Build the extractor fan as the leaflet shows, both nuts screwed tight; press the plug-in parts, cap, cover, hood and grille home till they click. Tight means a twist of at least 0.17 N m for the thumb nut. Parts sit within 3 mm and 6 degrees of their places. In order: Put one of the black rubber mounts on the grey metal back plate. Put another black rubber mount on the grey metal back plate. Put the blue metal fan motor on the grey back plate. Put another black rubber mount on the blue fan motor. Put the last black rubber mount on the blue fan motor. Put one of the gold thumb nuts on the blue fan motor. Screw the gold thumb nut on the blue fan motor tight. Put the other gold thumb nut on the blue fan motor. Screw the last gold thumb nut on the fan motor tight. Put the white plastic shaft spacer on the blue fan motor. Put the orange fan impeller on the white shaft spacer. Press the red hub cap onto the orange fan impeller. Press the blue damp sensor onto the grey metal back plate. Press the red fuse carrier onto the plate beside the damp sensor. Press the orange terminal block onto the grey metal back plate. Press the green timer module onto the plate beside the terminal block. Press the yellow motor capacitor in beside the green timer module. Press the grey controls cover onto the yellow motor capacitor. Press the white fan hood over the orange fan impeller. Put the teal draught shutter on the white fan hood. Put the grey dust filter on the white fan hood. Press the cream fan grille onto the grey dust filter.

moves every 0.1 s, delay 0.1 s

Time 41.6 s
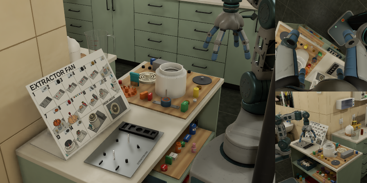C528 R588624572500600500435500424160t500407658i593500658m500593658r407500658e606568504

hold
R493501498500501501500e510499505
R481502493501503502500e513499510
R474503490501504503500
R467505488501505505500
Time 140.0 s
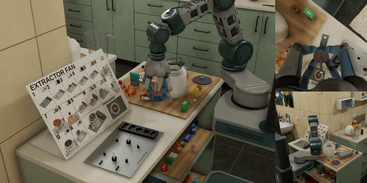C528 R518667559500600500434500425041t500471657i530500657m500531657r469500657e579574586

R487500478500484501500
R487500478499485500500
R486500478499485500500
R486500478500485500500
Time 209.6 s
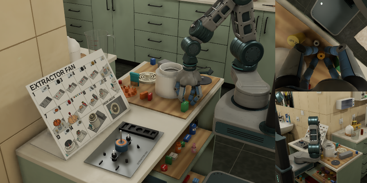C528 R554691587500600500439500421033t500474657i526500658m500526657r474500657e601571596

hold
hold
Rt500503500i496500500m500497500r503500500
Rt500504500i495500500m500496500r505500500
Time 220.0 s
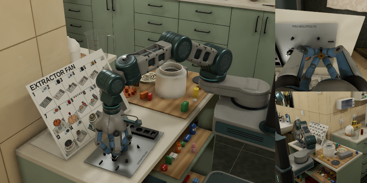C528 R478683489500600500405500468019t500481656i518500657m500519657r481500657e532606535

R501501500i482501490m498483491r518501490
R501502500i482501490m498483491
Rm498483491r518501491
R500499500m498483491
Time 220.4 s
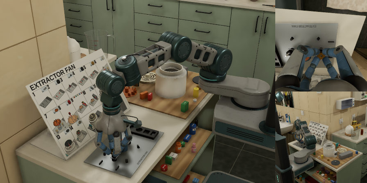C528 R477684489499600500405500469019t500482656i518500657m500519657r481500657e532606535

R501499500m498483491r518501491
Rm498483491
Rm497483491r519501490
Rm497483491r519501490
Rm497483491r519501490
Rt499508497i488501494m497483491r513501493
Rt500500501i495501498m498491496r505501498
Rt500481506i531500508m498516506r479500507
Rt500455508i572500502m499550507r425500500
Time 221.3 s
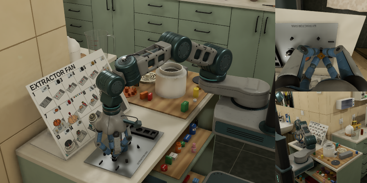C528 R477683489499600500405500468021t500480657i519500658m500520657r480500657e532606535

Rt500437501i591500488m500565502r402500483
Rt500453497i578500474m500548499
Rt500471494m500534493r460500479
Rt500486496r485500489
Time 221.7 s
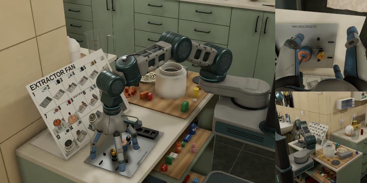C528 R478683489500600500405500468143t500417661i612500648m500579662r387500647e532606535

Rt500492497r493500494
Rt500500498i503500497m500501498r495500496
Rt500511499m500490499
R500501500
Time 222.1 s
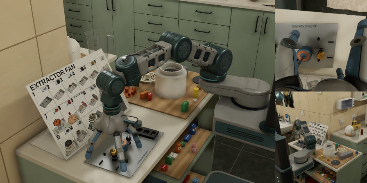C528 R478683489500600500405500468160t500409658i624500639m500591658r377500639e532606535

Rt500512500m500489500
Rt500512500m500489500
Rt500512500m500489500
Rt500512500m500489500
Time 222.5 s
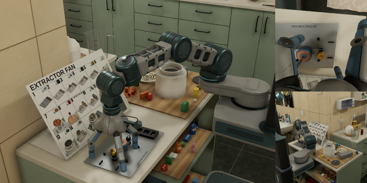C528 R478684489500600500405500468131t500426658i624500638m500576658r376500638e532606535

Rt500512500m500489500
Rt500512500m500489500
Rt500512500m500489500
Rt500512500m500489500
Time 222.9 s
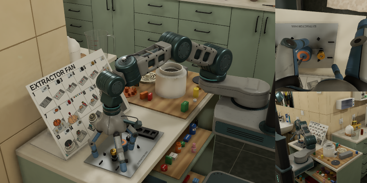C528 R478684489500600500405500468103t500441658i624500638m500563658r376500638e532606535

Rt500512500m500489500
Rt500512500m500488500
Rt500512500m500488500
Rt500512500m500487500
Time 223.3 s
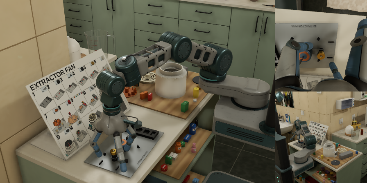C528 R478684489500600500405500468074t500457658i624500638m500550658r376500638e532606535

Rt500512500m500487500
Rt500506500m500487500
Rt500506500m500487500
Rt500504499m500495498
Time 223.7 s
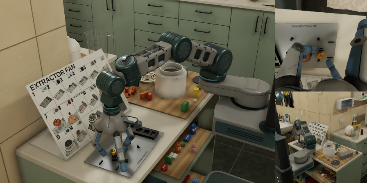C528 R478684489500600500405500468047t500469658i624500638m500535658r376500638e532606535

Rt500503500m500496500
Rt500503499m500494498
Rt500501500m500499500
R500501500t500503499m500496499
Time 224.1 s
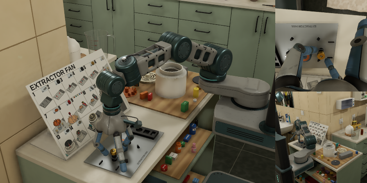C528 R478684489500600500405500468035t500473657i624500638m500528657r376500638e532606535

Rt500499501m500500501
R500501500
hold
R500501500t500499500
hold
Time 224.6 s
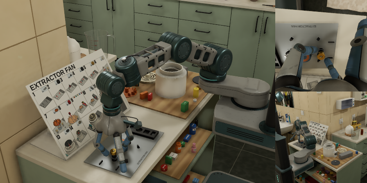C528 R478684489500600500405500468035t500473658i624500638m500527658r376500638e532606535

R500501500
hold
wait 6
Rt500505500m500495500
hold
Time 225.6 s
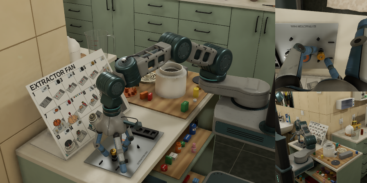C528 R478685489500600500405500468036t500472658i624500638m500527658r376500638e532606535

Rt500505500m500494500
Rt500506500m500494500
Rt500505500m500494500
Rt500506500m500499500
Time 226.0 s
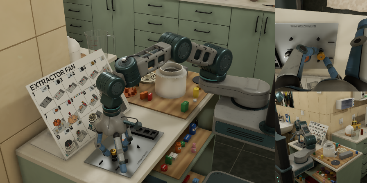C528 R478685489500600500405500468024t500479658i624500638m500522658r376500638e532606535

Rt500502499m500496498
Rt500505497i498500501m500491496r501500501
Rt500507495i495500505m500486493r505500505
Rt500508496i493500506m500486493r507500506
Ri493500505m500486493r507500506
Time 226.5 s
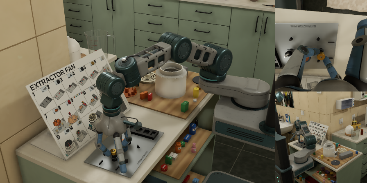C528 R478685489500600500405500468020t500481657i622500640m500520658r377500640e532606535

Ri493500505r507500505
Ri493500505r507500505
Ri493500505r507500505
Ri493500505r507500505
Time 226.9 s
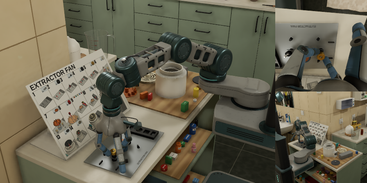C528 R478685489500600500405500468019t500481657i614500646m500520658r386500647e532606535

Ri493500505r507500505
Ri493500504
Ri494500503r502500501
Rr498500498
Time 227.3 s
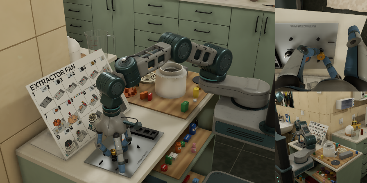C528 R478685489500600500405500468019t500481657i605500652m500520658r394500652e532606535

Ri496500502r497500498
Ri495500502r502500501
Ri496500502r505500503
Rr504500502
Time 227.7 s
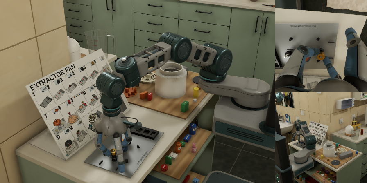C528 R478685489500600500405500468019t500481657i599500655m500520658r394500652e532606535

hold
Rr502500501
Rr503500501
hold
Rr503500501
Rr503500501
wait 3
R500499500500502500500
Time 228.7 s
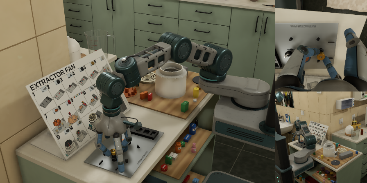C528 R478685489500600500405500468019t500481657i597500656m500520658r403500655e532606535

R500499500500508500500
R500499500500514500500
R500499500499516500500
R500499500499516500500
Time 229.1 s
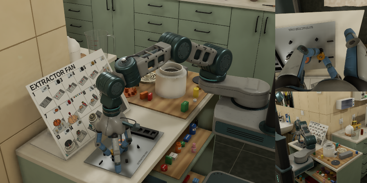C528 R477685488500600500402500482019t500481657i597500656m500520658r403500656e532606534

R500499501500515500500
R500500500500515500500
R500499500500515500500
R501499501500516500500
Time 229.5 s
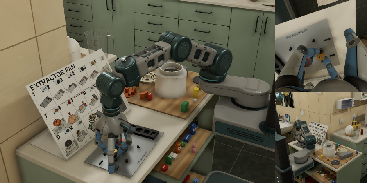C528 R477685488500600500400500505019t500481657i597500656m500520658r403500656e532606535

R501500501500516500500
R501499501500515500500
R500499500500515499500
R500500500500515499500
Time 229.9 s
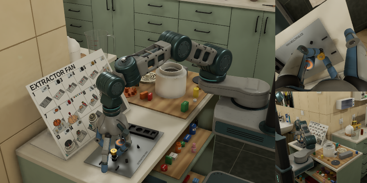C528 R477685489500600500404500528019t500482657i597500656m500520658r403500656e532605534

R501499500500515500500
R501499501500515500500
R500500500500516500500
R500499500500516500500
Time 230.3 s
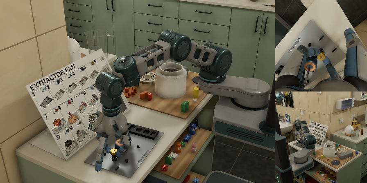C528 R477685489500600500413500549019t500482657i597500656m500520658r403500656e531605534

R500499500500515500500
R500500500500512500500
R500499501500507500500
hold
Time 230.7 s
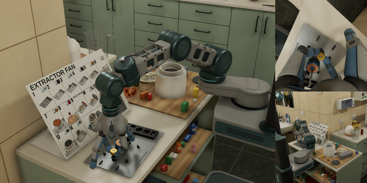C528 R477685488500600500425500566019t500482657i597500656m500520658r403500656e531604534

hold
R500500500500501500500
R500500500500512500500
R500499501500526500500
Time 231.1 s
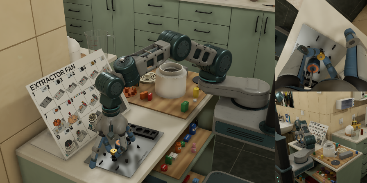C528 R477685488500600500427500569019t500482657i597500656m500520658r403500656e531604534

R500499501500534500500
R500499501500536500500
R500499500500536500500
R500499500500536500500
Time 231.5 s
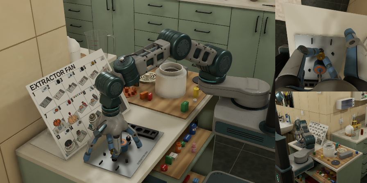C528 R477685489500600500469500595019t500481657i597500656m500520657r403500656e531603533

R500499501500537500500
R501500501500536500500
R501500501500535500500
R500499500500524500500
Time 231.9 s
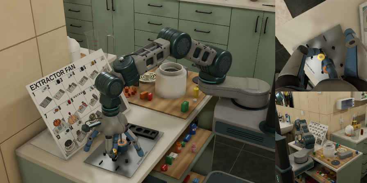C528 R477685489500600500522500597019t500481657i597500656m500520657r403500656e531602533

R501499500500510500500
R501500500
hold
R500500500500500500500t500507497m500489496
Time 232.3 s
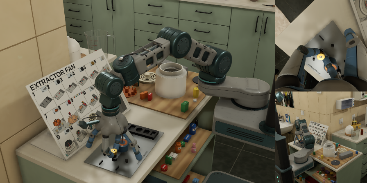C528 R477685489500600500537500593019t500481657i597500656m500519657r403500656e531601533

Rt500503499m500495498
Rt500499500m500501500
Rt500497500m500503500
Rt500496500m500504500
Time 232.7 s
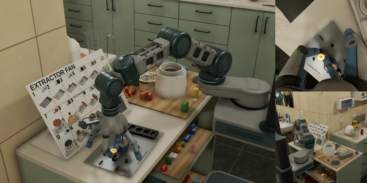C528 R477685489500600500537500593021t500480658i597500656m500520658r403500656e531601533

hold
Rt500498500i502500499r498500499
Rm500504501
hold
Rm500505501
hold
Rm500506501
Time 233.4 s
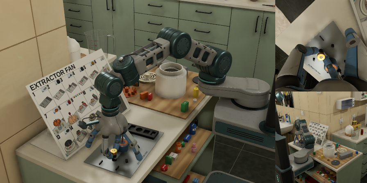C528 R477685489500600500537500593026t500476658i599500655m500522656r401500655e531601533

hold
Rm500506501
Rm500507502
hold
Rm500507502
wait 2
R501500502500495500500m500508503
R502500502500484500500
R502500502500474500500
R499500500500507500500m500508503
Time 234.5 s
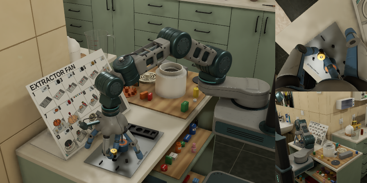C528 R477685488500600500527500596028t500476658i599500655m500523657r401500655e531601533

hold
hold
hold
Rm500506502
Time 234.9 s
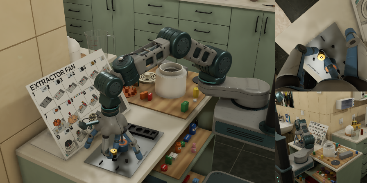C528 R476684488500600500533500594030t500476658i599500655m500525657r401500655e531601532

R501501502500503500500
R501501502500511500500m500505502
R501501502500517500500
R501501501500519500500
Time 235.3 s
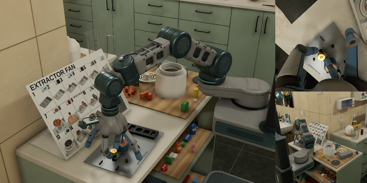C528 R476684488500600500539500592029t500476658i599500655m500524657r401500655e531601532

R502501501500520500500
R502502501500520500500
R502502500500517500500e500495497
R504502498500510500500
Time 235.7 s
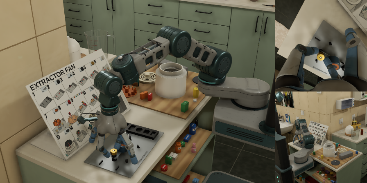C528 R475684489500600500563500578027t500476658i599500655m500523657r401500655e531600533

R506502496m500509503
R507502495
hold
R506502495t500505500i525500483m500499502r475500483
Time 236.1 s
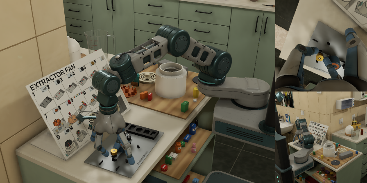C528 R475684490501600499568500573027t500476658i599500655m500522657r401500655e530599532

R503502497501502501500m500497501
R501501497501501500500t500505500m500501500
R500501497500500500500t500505500
R500500499t500505500m500501499
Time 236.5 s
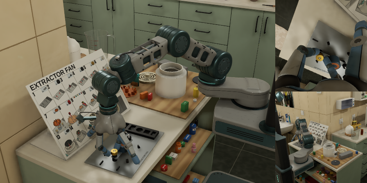C528 R476684489503600500568499573021t500481658i621500640m500521658r379500640e529600532

R500500500500500501500t500505500
R500500499500500500500t500506500
Rt500502498m500496498
R500500500t500504497i497500503m500490496r502500502
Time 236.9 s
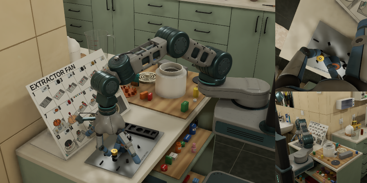C528 R475684489503600499567498574018t500486658i624500638m500524658r376500638e529600531

Rt500507495i493500506m500486494r504500504
Rm500486494r507500506
Ri493500505r507500505
Ri493500505r507500505
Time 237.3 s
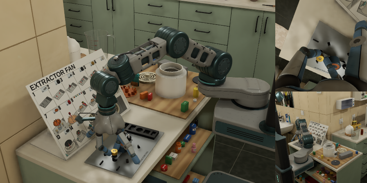C528 R475684489503600499567498574016t500487657i618500643m500522657r380500641e529600532

Rt500504498i493500505m500491496r507500505
Ri493500505m500493497r507500505
R500499500500499500500t500502499i493500505m500494498r506500504
Ri494500503m500495498r506500504
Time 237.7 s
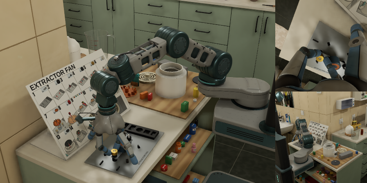C528 R475684489503600499567498574015t500487657i610500649m500521657r388500648e529600532

Ri498500501
Rr502500501
Ri502500499r499500500
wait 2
Ri501500499r499500499
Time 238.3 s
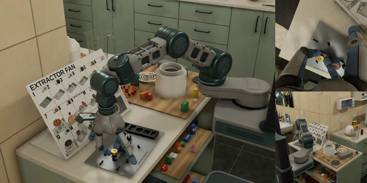C528 R475684489503600500567498575016t500487657i607500651m500522658r392500651e529600532

hold
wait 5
R500500500500501500500
hold
R500499500500501500500
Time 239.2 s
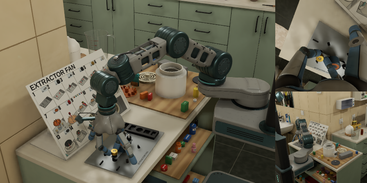C528 R475684489503600500567498574016t500487657i608500650m500522658r392500650e529600532

R500499499500501500500
hold
Ri501500500
Rt500503499i500500501m500493497
Rt500504498i498500501m500491496r502500502
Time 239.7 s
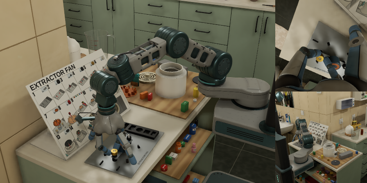C528 R475684489504600500568498573016t500487657i608500650m500522658r392500650e529600532

R500500500t500502499i498500501m500495498r502500501
Rt500500499i500500499m500499500r501500500
Rt500498500m500502500r499500499
Rt500496500m500504500
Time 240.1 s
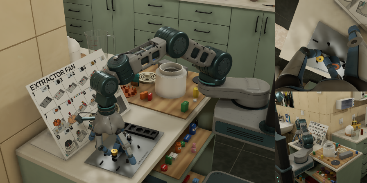C528 R475684489504600500568498573016t500487656i607500651m500522658r393500651e529600532

Rt500495500m500505499
Rm500504500
hold
Rm500504501
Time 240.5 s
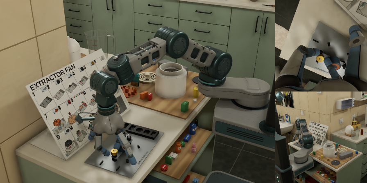C528 R475684489504600499568498574024t500482656i608500650m500525657r392500650e528600531

hold
Rm500505501
hold
Rm500505501
Rm500506501
hold
Rm500506502
Rm500506502
Rm500507502
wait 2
Rm500507503
R501499501
Rm500508503
hold
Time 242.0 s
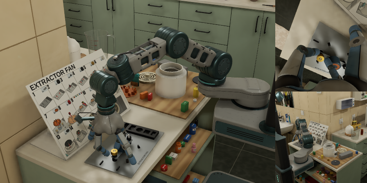C528 R475684489503600499568498574027t500482656i608500650m500527658r392500650e528600531

hold
R502500502500494500500
R504500502500482500500
R505501502500474500500
R504501502501472500500
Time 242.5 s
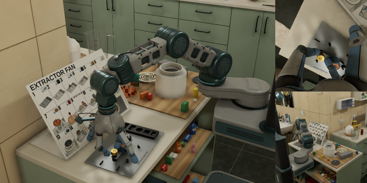C528 R475683489503600500558499581027t500482656i608500650m500527658r392500650e529600531

R503501503501472500500m500508502
R503501504500471500500
R502500503500471500500m500508502
R500500502500471500500
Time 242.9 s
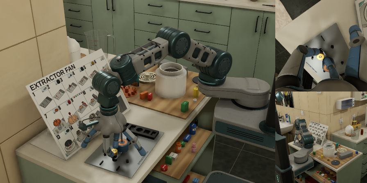C528 R477684489503600501520498598027t500481656i608500650m500527657r392500650e530600531

R501500501501471499500
R501500502501471499500t500502500m500495499
R502500502500471500500m500491498
R502500502500471500500t500503499m500491498
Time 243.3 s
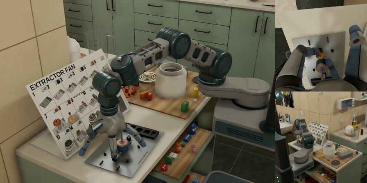C528 R477683489502600503477498597035t500479657i608500650m500534659r392500650e530601531

R501500502501471500500t500504499
R500500502501471500500t500504498
R500500503500471500500t500505498
R500500504500472500500m500499500
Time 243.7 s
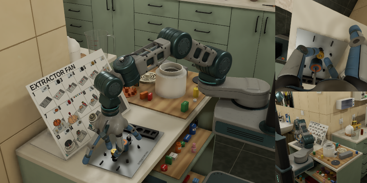C528 R477683488501600503438498579026t500480658i608500650m500525658r392500650e531600530

R500500503500472500500
R500500502500471500500t500505498
R499500502500471500500
R498500503501471500500
